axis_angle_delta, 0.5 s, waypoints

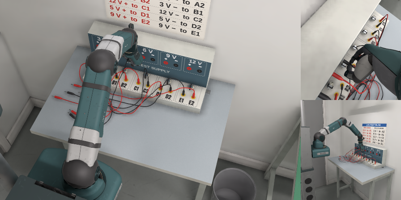R 707 126 145, 18 62 -76, 5 -78 -62, 3, tips 18 33 107, 19 57 108, 7 45 62. Base. Camera -316 -374 1517, 52 20 -83, 36 -93 0

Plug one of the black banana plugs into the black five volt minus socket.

position: -0.8 0.0 0.1; rotation: -0.39 0.67 0.63 0.1; gripper: 0.0; thumb: 0.0 0.4 0.0; index: 0.0 -0.4 0.0; middle: 0.0 -0.1 1.2
base: 0.0 0.0 0.0
